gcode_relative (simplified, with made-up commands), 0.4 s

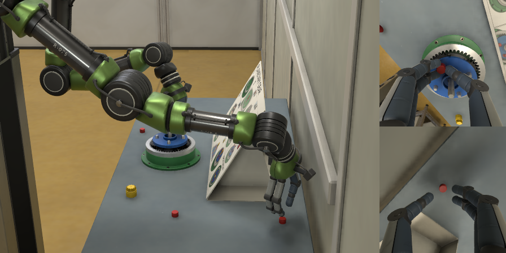R 742 -198 51, 0 0 -100, -53 -85 0, 34, tips 0 -26 145, 12 25 146, -12 25 147. L 388 174 83, -9 6 -99, 86 -50 -11, 6, tips 0 12 145, 12 -12 147, -12 -10 146. Base. Camera 748 -1570 852, -16 91 -39, 99 16 -2

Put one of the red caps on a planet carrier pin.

T1 G91 G1 X0.0 Y0.0 Z0.0 A0.0 B0.0 C0.0 S34.1
T2 G91 G1 X0.0 Y0.0 Z0.0 A0.0 B0.0 C0.0 S16.1
T2 M100 (thumb) 0.0 9.4 1.1
T2 M100 (index) 0.0 -9.3 0.4
T2 M100 (middle) 0.0 -8.5 1.3
